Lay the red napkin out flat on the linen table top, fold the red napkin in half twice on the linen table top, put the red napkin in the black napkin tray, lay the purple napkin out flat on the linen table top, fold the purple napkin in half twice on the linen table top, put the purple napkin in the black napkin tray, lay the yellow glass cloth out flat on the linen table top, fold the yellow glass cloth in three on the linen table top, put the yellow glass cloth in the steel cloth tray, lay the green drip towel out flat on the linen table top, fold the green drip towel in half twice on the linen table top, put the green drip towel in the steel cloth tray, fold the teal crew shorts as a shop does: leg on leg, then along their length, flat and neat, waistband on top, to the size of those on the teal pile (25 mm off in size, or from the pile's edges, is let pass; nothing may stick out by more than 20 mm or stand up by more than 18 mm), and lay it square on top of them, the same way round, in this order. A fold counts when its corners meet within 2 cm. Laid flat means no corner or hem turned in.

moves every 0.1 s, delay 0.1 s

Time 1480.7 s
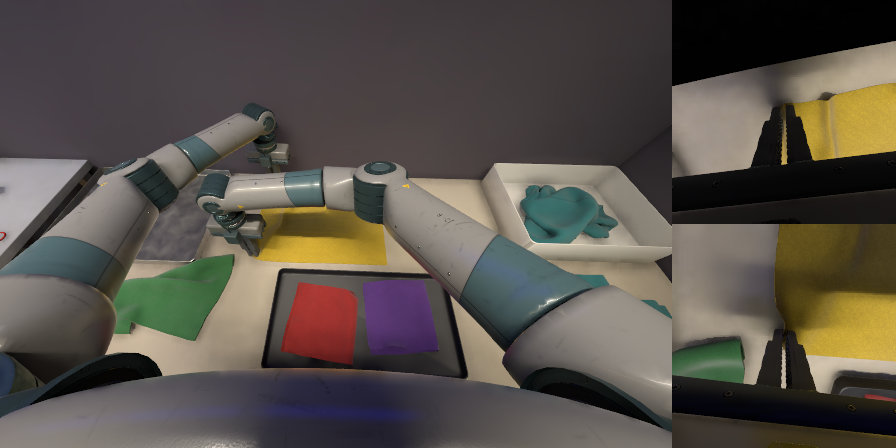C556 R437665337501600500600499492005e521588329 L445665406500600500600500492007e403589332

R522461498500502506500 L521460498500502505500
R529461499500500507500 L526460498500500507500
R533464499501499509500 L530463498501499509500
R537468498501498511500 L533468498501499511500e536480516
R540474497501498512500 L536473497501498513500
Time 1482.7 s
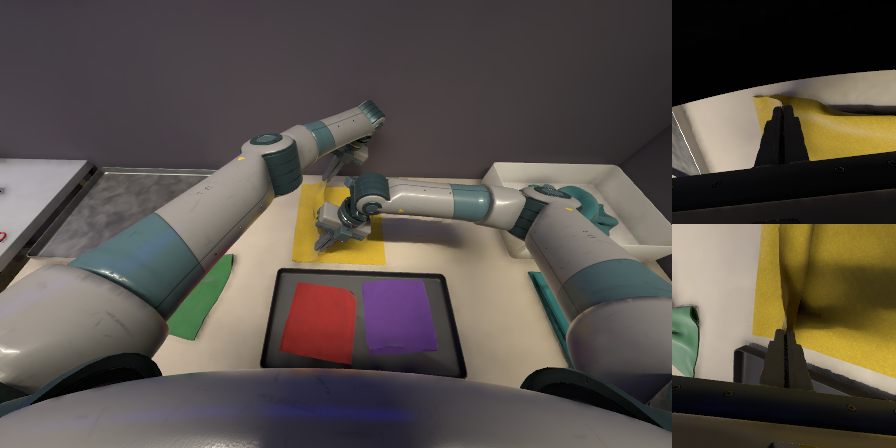C556 R486655336454589502588546496003e600598323 L489656406453588502588547496003e468579338

hold
hold
R499499499500500501500
R498500499 L497499497
R497500499 L496499497
hold
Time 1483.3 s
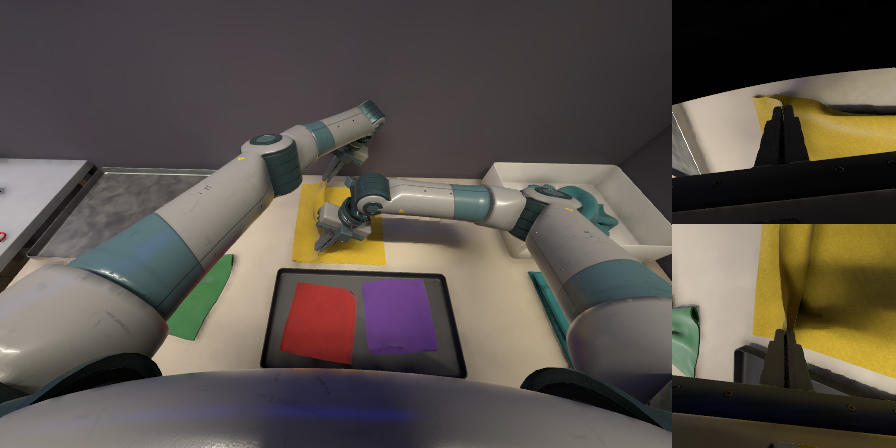C556 R485655336453588502588547496003e601598323 L488656406453588502588547496003e468580338

hold
hold
hold
R504501498 L501500497503500501500
R509504497500500502500 L504503497506500502500
R516508496501499504500 L507507497510499504500
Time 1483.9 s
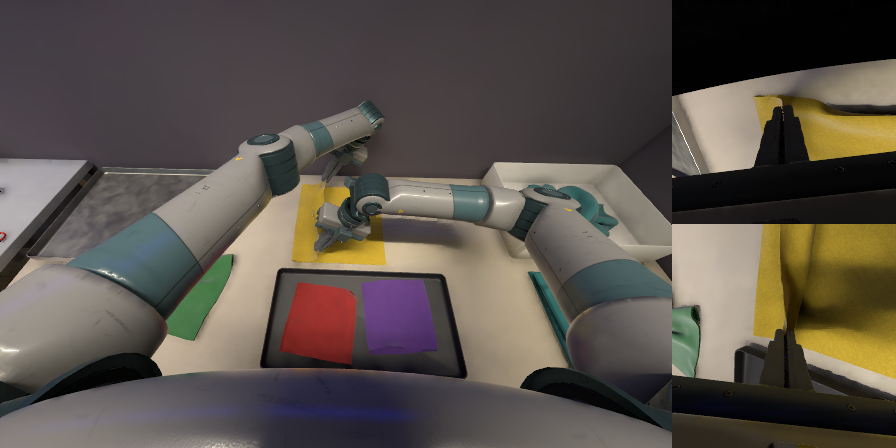C556 R485656336453588502588547496003e601598323 L488656405452588502588548496003e467580339

R519511495501499506500 L510510497512499505500
R518513496501499506500 L510512498511499505500
R514513496500500506500 L508513498508499505500
R509512498500500505500 L505512499506499504500
R506510498 L502509499505500503500
